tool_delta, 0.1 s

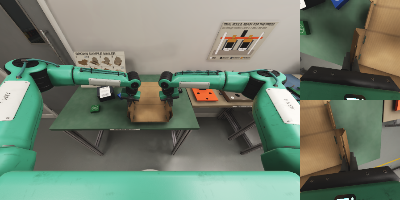R 141 522 427, 27 96 0, 96 -27 1, 2. L -142 522 426, -27 96 0, 96 27 0, 2. Base. Head 0 48. Camera 617, 0 75 67, 100 0 0

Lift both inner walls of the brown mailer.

R500505504501500499498 L500495504499500501498
